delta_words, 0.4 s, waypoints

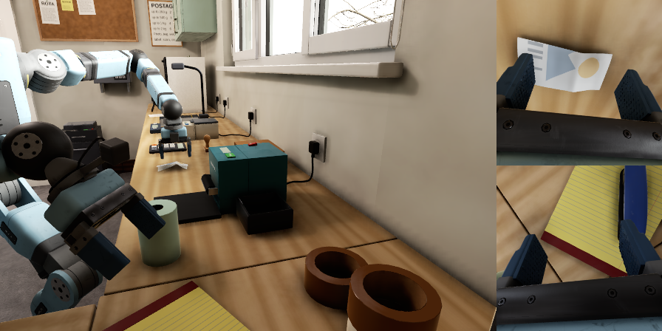R -157 225 356, 68 72 -14, -20 0 -98, 85. L -289 321 1142, 0 100 0, 97 0 25, 94. Camera 1153, 0 31 95, 100 1 0

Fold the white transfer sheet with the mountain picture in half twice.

R right 0 L left 13 down 2 near 4 cw 1
